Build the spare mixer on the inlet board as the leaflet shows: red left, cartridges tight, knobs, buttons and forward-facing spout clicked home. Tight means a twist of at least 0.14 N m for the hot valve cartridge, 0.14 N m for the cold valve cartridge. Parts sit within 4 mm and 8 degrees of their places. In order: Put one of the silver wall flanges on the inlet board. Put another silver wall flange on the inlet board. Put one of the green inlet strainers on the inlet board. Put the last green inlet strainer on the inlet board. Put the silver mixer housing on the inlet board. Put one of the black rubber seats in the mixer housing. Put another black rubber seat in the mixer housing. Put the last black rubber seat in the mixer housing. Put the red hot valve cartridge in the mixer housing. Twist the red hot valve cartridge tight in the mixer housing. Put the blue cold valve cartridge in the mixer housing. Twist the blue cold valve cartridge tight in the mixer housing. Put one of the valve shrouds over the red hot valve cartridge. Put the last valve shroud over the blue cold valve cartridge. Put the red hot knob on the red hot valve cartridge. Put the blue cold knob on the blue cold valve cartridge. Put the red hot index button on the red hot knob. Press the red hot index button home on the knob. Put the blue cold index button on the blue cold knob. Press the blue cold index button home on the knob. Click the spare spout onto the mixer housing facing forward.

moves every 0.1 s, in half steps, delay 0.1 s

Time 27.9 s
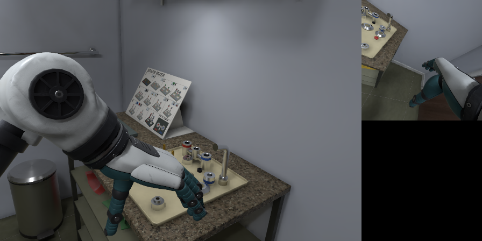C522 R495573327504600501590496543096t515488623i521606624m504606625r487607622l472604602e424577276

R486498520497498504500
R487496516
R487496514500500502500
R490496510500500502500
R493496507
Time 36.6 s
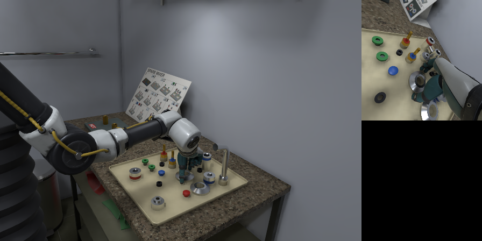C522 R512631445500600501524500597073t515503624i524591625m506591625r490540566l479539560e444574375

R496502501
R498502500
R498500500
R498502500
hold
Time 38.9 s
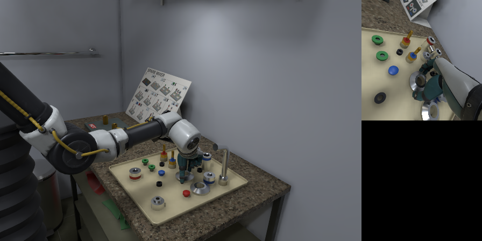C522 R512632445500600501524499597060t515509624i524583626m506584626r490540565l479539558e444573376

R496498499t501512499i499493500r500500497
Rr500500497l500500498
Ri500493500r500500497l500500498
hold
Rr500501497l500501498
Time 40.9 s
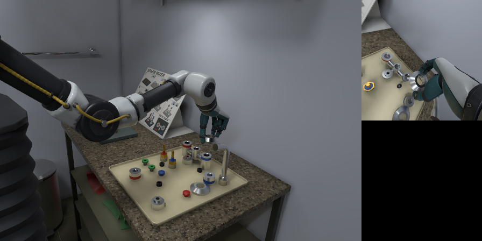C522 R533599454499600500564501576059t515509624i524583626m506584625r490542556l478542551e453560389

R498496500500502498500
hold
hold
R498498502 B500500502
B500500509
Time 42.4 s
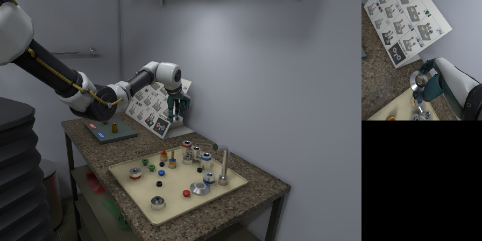C522 R493599508500600500532500595059t515509624i524583626m506584625r490542556l478542551e444559419

Rt502512499i498493499r500501500 B500500583
B500500582
B500500581
B500500578
B500500574
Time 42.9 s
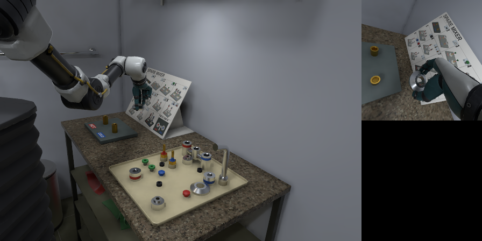C522 R450599537500600500503500600059t516509624i523583625m506583625r490543556l478542551e429559437

B500500568
B500500559
B500500552
B500500542
Rt499512500i500493500 B500500532
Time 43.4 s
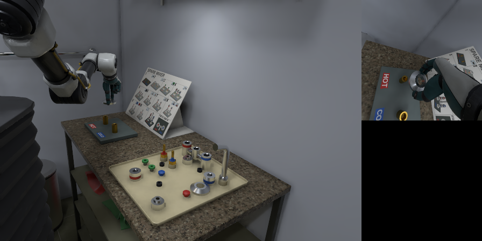C522 R417599548500600500484500599059t516509624i523583625m506583625r490543556l478542551e417559445

B500500522
B500500512
hold
hold
R500498498 B500500500
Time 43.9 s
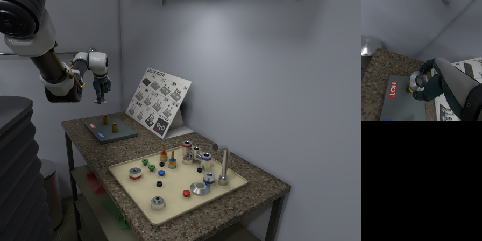C522 R407599550500600500478500598059t515509625i524583625m506583625r490543556l478542551e412559448

R507508495500502500500
R517520493
R524536490500504500500
R526548492500504500500
R515548495500504500500
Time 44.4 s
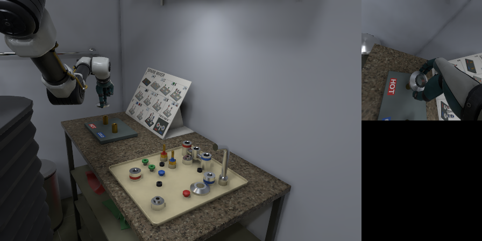C522 R412606549500600500481500598059t515509625i524583625m506583625r490543556l478542551e415561446

R505540497
R496526497
R496514497
R498504498
hold
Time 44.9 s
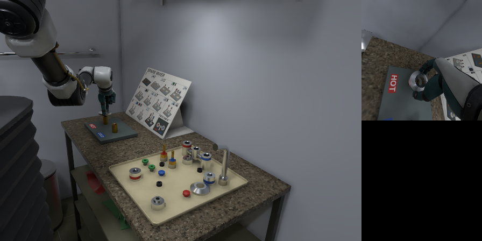C522 R413613549500600500482500598059t515509625i524583625m506583625r490543556l478542551e415562446

hold
Rt502512499
hold
hold
R498498498
R498502500
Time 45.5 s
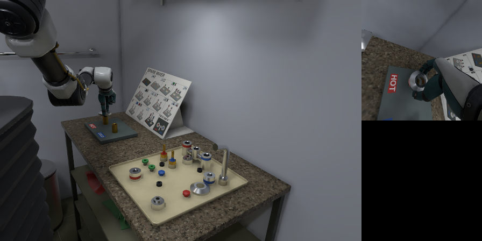C522 R413614549500600500482500598059t516509624i524583625m506583625r490543556l478542551e415562446

R498504502
R497506504
R498506502
R498506500
R498506498
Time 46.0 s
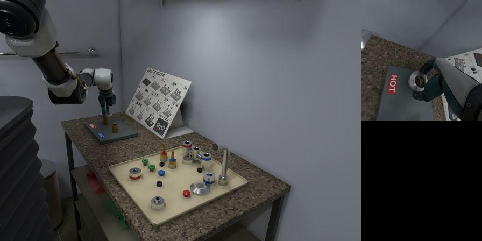C522 R413616550500600500482500598059t516509624i524583625m506583625r490543556l478542551e415560447

R498506498
R498508498t500512499
R498508498
R498508498
R498508498
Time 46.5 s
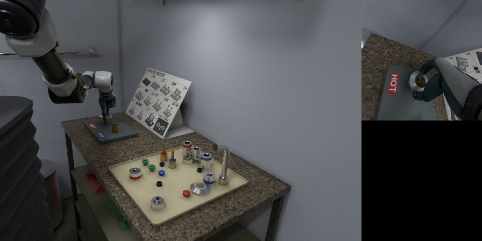C522 R413619550500600500482500598059t515509624i524583625m506583625r490543556l478542551e415560448

R498506498
R498508498
R498508498
R498506498
R498506498
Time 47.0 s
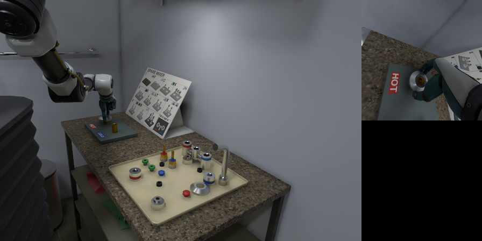C522 R413622550500600500482500598059t515509624i524583625m506583625r490543556l478542551e414559448

R498506498
R499508496
R498508498
R498506498
R498506498
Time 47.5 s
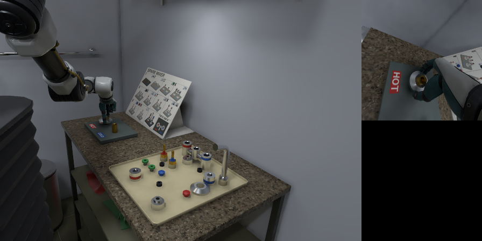C522 R413625550500600500482500598059t515509624i524583625m506583625r490543556l478542551e414558449

R499508496
R499508496
R498506498
R498504498
R498502498
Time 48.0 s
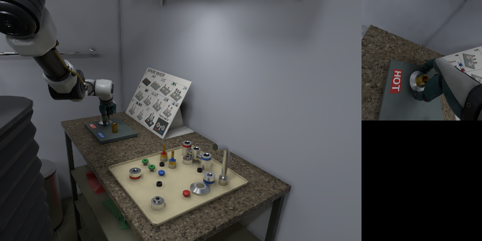C522 R413628550500600500482500598059t515509624i524583625m506583625r490543556l478542551e414557450

hold
R499496496
hold
R498496498
hold
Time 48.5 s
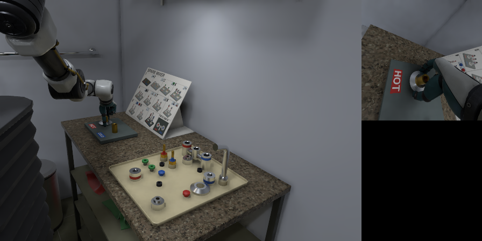C522 R413628550500600500482500598059t515509624i524583625m506583625r490543556l478542551e414557450

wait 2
Rt500506500i500497500m501498500
Rt500501500i500500501m500499500
Rt500498500i500502500m500502500
Rt500496500i500504500m500504500
Rt500494500i500508499m500508500r500499502l500499501
Ri500508500m500508500r500500504l501497503
Rt500498500i500504500m500507500r500499504l500499504
Rr500497504l500499503
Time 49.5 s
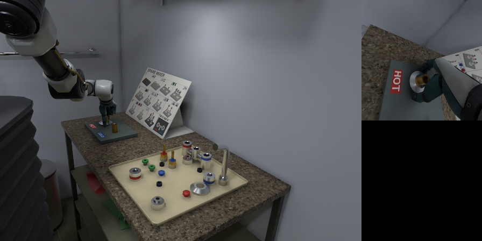C522 R413628550500600500482500598075t515502624i524592626m506591625r490542559l479540553e414557450

R499494496t500501500i500499500r500498504l500501504
R499488496r500498503l501499504
R498482498m500499500r500500502l501499504
R498476498m500498500r500500502
R505466493500504500500m500497500l500500501
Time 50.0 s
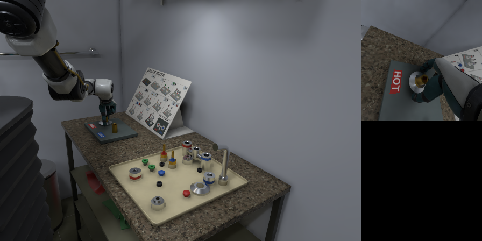C522 R413626550500600500482500598075t515503624i524591626m506593625r490539564l479539558e414558449

R517452483500512500500m500498500r500501502
R530434471500520500500
R538418460500526500500
R544408457500532500500
R551402454500536500500
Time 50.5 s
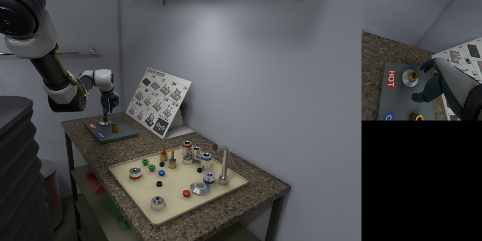C522 R418613545500600500494500600074t515503624i524591626m506591625r490541566l479539560e417566441

R556404449498538500500
R561410442498540500500
R570426435498542500500
R577442430498548500500
R587460424498552500500
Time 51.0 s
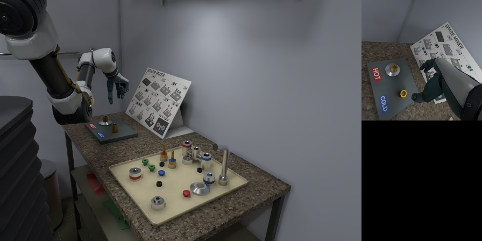C522 R433591531500600501528499596073t515503624i524591626m506591625r490541566l479539560e425572433

R589478420498552500500
R583490423498548500500
R573494434498542500500
R558496447498534500500
R541496463500524500500
